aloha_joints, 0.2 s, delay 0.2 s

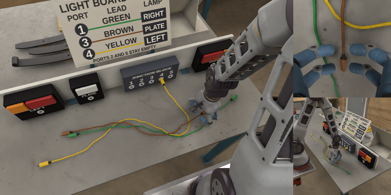R joints 19 19 145 -3 16 -29, 584 -107 23, 0 -2 -100, 97 23 0, 22, tips 18 -19 131, 18 19 131, -18 19 131, -18 -20 130. Torso joints 405. Base. Camera 332 238 739, 48 -19 -86, -33 -94 2
[0.331, 0.326, 2.532, -0.059, 0.278, -0.502, 0.18, 0.018, -0.019, 0.131, 0.018, 0.019, 0.131, -0.018, 0.019, 0.131, -0.018, -0.020, 0.130, 0.405, 0.000, 0.000, 0.000]

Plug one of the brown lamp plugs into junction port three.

[0.326, 0.379, 2.530, -0.070, 0.228, -0.494, 0.17, 0.018, -0.019, 0.131, 0.018, 0.020, 0.131, -0.018, 0.019, 0.130, -0.018, -0.019, 0.130, 0.405, 0.000, 0.000, 0.000]
